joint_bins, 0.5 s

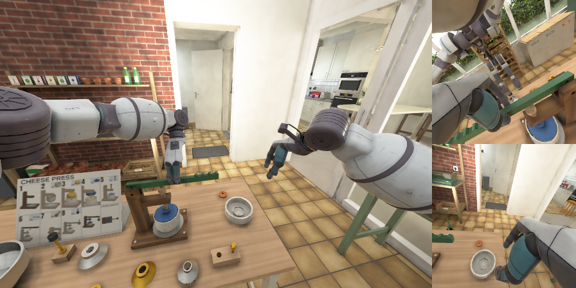R joints 70 66 -25 128 60 -87 72, 648 -308 355, 11 32 -94, 94 -35 -1, 31, tips 21 22 153, 22 93 154, 9 54 93. L joints 132 15 -118 64 142 -105 -135, 742 61 292, -3 1 -100, 100 3 -3, 10, tips 22 -42 153, 34 -72 155, 9 -73 154. Torso joints 460. Base. Camera 217 -17 673, 90 -17 -40, -18 -98 0

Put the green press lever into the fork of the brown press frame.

127 128 128 128 128 128 128 66 128 128 128 128 128 128 128 128 128 123 127 125 128 126 134 126 0 128 128 128 128 128 128 128 128 128 129 128 128 128
